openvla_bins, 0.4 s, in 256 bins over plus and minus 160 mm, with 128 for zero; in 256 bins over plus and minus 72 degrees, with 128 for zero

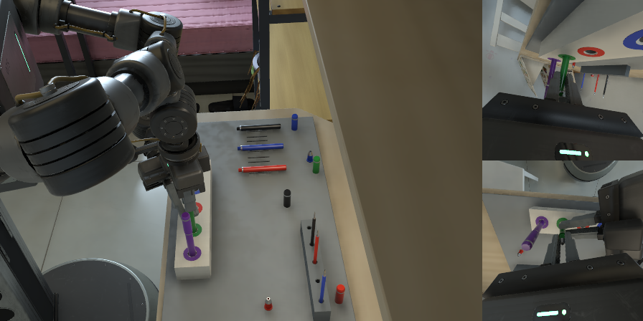R -96 74 944, 4 72 70, -33 -65 69, 11. L -100 98 980, 42 88 -23, 89 -34 30, 12. Base. Camera 1742, -4 -72 -70

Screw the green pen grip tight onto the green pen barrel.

128 128 128 127 120 120 55 128 128 128 128 128 128 0 128 128 128
